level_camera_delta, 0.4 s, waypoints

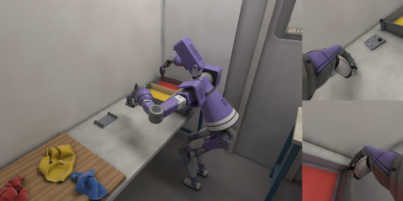R 112 875 2000, 0 100 0, -61 0 79, 14, tips 15 31 124, 23 61 125, 4 58 125, -13 53 121. L -166 829 1284, 1 100 -1, 79 -1 -61, 11, tips 15 -33 124, 22 -60 125, 4 -59 126, -13 -54 122. Base. Camera 1760, -1 52 85, 100 2 0

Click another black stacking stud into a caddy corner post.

R500501500499500500519t500491500i499510500m500513500r500515500 L500500500500500501489t502481494i498512496m501507497r500500500 B499500500
